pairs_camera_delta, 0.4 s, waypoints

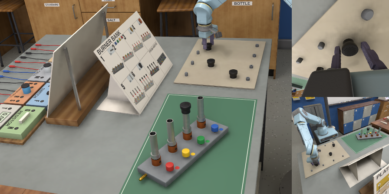R 290 -246 1940, 11 85 52, 67 -45 59, 47. Base. Camera 860, -11 -85 -52

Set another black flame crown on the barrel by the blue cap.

position x=+0 y=+0 z=+0 rotation rx=-0.1 ry=-0.6 rz=-0.2 grip=-25 | base forward=+0 left=+0 turn_left=+0.0
